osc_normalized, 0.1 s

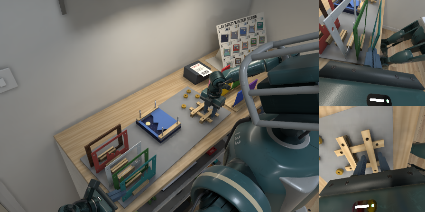R 388 -304 837, 0 0 -100, -100 3 0, 34. L 364 292 884, -3 -88 -48, -100 4 0, 1. Base. Camera 9 515 1694, 48 -55 -69, -73 -68 3

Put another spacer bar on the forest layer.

[0.000, 0.000, -0.003, 0.000, 0.000, 0.000, 0.47, 0.000, 0.000, 0.000, 0.000, 0.000, 0.000, 0.99, 0.000, 0.000, 0.000]
